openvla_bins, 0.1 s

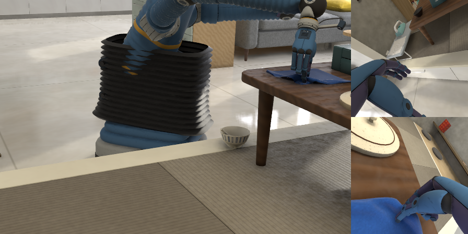R 403 -120 1639, 0 93 37, -42 34 -84, 2, tips 16 23 144, 15 44 143, 6 36 80, -9 31 71. L 543 -467 2426, -2 95 32, -94 -13 31, 116, tips 15 27 139, 23 -111 142, 6 -111 142, -10 -112 137. Camera 749, 2 -95 -32

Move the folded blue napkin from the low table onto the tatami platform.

128 128 128 128 128 128 1 128 128 128 128 128 128 128 128 128 128 128 128 128 128 128 128 128 128 255 128 128 128 128 128 128 128 128 128 128 128 128
